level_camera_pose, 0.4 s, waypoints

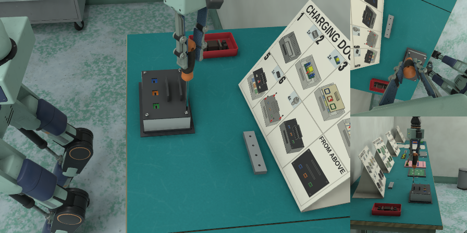R 33 446 591, 0 100 -1, -78 0 -63, 31. Base. Camera 687, 0 74 68, 100 0 0
R508611398500600499422500437031 B500500500

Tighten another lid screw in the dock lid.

R508611399500600499505499400000
